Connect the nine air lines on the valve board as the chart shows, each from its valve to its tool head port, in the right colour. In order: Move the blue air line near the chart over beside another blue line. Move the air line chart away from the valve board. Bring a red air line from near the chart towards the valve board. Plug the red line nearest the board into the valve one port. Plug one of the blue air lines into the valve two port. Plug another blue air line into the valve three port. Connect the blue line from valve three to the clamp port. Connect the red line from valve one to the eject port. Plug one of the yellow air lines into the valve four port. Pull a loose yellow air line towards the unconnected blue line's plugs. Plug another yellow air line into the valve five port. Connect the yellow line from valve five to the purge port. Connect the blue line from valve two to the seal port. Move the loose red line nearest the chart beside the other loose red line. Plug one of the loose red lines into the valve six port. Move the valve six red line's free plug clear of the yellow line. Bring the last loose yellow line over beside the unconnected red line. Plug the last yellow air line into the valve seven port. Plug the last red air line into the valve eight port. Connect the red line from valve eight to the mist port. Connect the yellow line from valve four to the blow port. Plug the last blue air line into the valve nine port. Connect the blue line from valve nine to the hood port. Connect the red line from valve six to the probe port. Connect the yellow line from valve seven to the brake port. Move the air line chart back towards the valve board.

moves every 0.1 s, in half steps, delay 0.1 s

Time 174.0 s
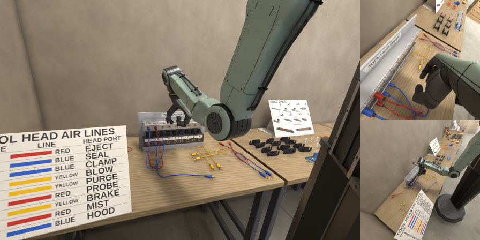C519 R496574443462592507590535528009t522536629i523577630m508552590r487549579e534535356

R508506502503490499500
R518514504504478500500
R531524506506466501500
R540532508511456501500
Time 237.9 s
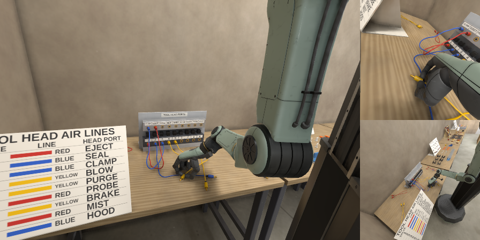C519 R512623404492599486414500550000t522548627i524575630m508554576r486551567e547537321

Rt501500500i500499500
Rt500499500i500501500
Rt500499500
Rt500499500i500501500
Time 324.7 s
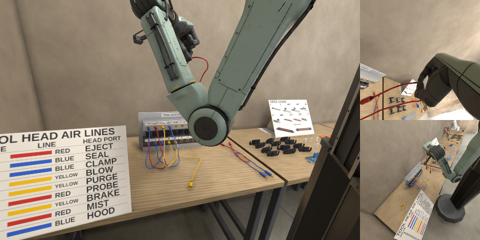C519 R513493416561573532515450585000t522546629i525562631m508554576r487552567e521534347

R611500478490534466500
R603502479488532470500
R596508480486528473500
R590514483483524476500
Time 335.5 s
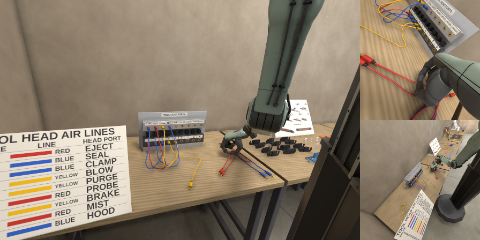C519 R576614451500600500418500558000t523546629i527562631m508552585r486548576e565531366

R500484500m500500496r500500497
Rm500500496r500501497
Rm500500496r500501497
Rm500500496r500501497
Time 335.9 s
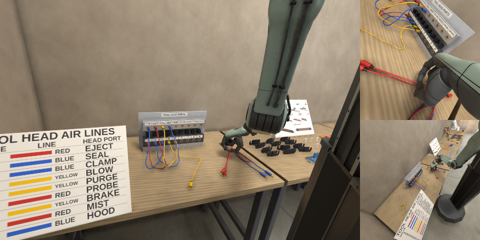C519 R576612451500600500418500558000t523546629i528562631m508553580r486549572e565531365

R500494500r500501497
R500466496502504501500m500501498r500501497
R500434491504506502500r500501498
R502412487504506502500m500501499r500502498
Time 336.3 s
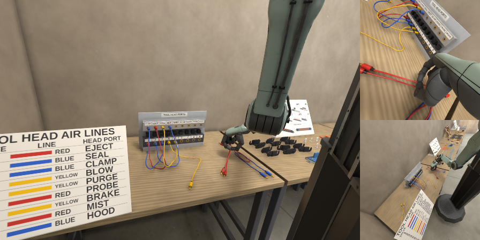C519 R576606451500600501419499559000t523546629i528562631m508553577r486550569e564532363

R502400487504506502500
R502392487505506503500
R502384487505508503500
R503376488505508503500
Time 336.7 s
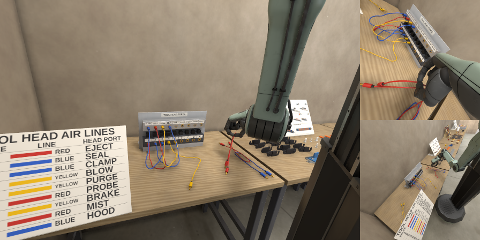C519 R577583448499600506423495563000t523546629i528562631m508554576r486552567e561534356

R502374487507508503500
R500374487509508504500
R500376487509510504500
R497382483509510504500
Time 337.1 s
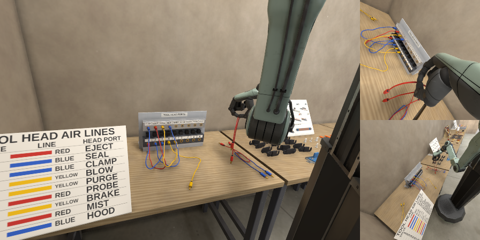C519 R577555446498599513427489568000t523546629i528562631m508554576r486552567e561535355

R495392478509508504500
R491410472509508504500
R488428465509510504500
R485454457506510505500
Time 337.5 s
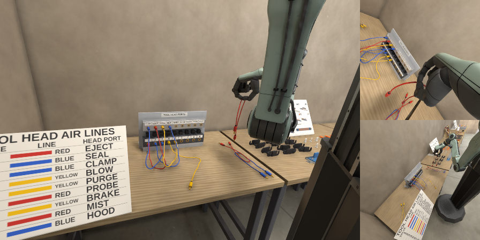C519 R575533441497598521433482572000t523546629i528562631m508554576r486552567e563535355

R482478449504508506500
R478496445502506505500
R477510442500504504500
R476520440497504505500
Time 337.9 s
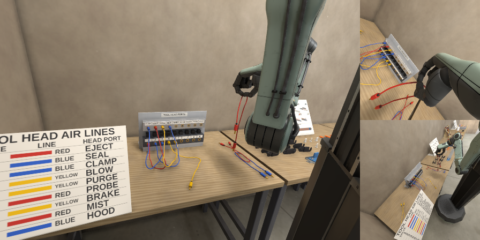C519 R571529429495597525438477575000t523546629i528562631m508554576r486552567e558537347

R478526440496504505500
R477534447494502504500
R479540452490500502500
R481544462488500501500
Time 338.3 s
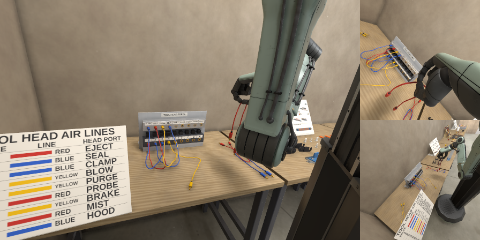C519 R566536416492597522440478577000t523546629i528562631m508554576r486552567e548538334

R481550475488500501500
R481556489487500500500
R484558501487500498500
R486560515490502497500
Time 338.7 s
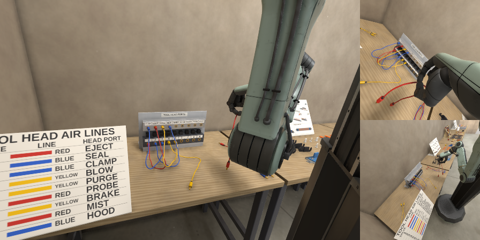C519 R561547411492599513441485579000t523546629i528562631m508554576r486552567e541538326

R487560527492502498500
R488558534493502497500
R488556539495502497500
R492554540496502498500
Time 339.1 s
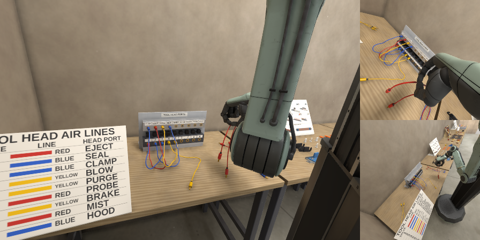C519 R558561417494600506441492581000t523546629i528562631m508554576r486552567e542537324

R495554542497504496500
R502554543499504497500
R510556545499504497500
R526558548499506497500
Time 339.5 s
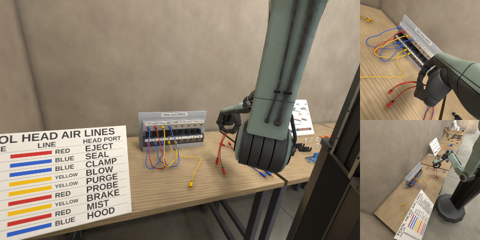C519 R558574426496600502443496582000t523546629i528562631m508554576r486552567e545538327

R540558550499506497500
R554564550500506496500
R563572550502506496500
R562580546502506496500
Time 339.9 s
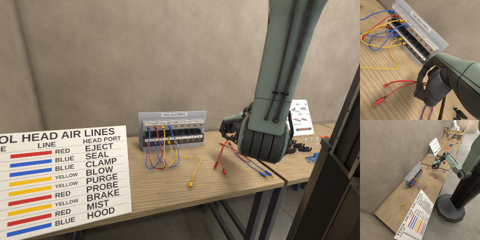C519 R567588437498600501446498584000t523546629i528562631m508554576r486552567e549538336

R559588539500506496500
R548590530500504496500
R540586524500504496500
R528574516502504496500
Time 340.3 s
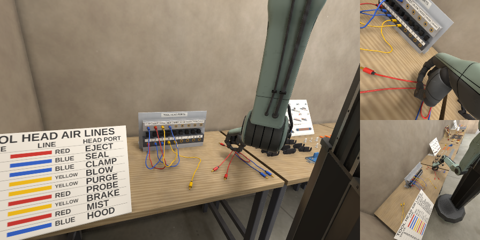C519 R579608445500600499449501586000t523546629i528562631m508554576r486552567e556537347

R517560510503504499500
R509544504
R505528503
R504514502
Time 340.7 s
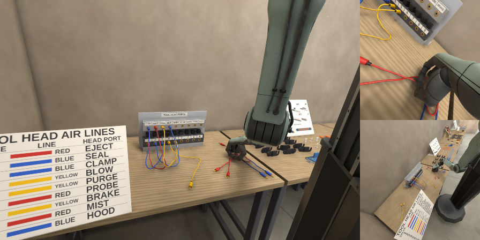C519 R582621447500600499450501587000t523546629i528562631m508554576r486552567e560535353

hold
hold
hold
hold
Rt500504497i499497497m500500503r500499503
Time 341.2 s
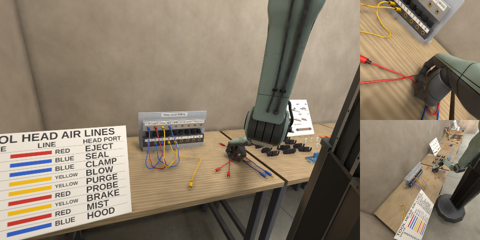C519 R583622447500600500450500587000t523546629i528562631m508554576r486552567e560535354

Rt499497499i497506499m500500507r501497508
Rt499491499i497513499m500497510r500498507
Rt500490500i497514500m500498509r500497509
Rm500500507r500499506
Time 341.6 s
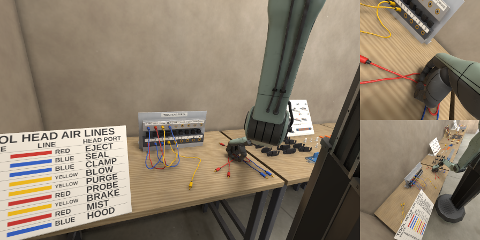C519 R583622447500600500450500587001t522541628i525570630m508552584r487549574e560535354

hold
Rt500499500
R500498500
R500492500t500501500i500499500
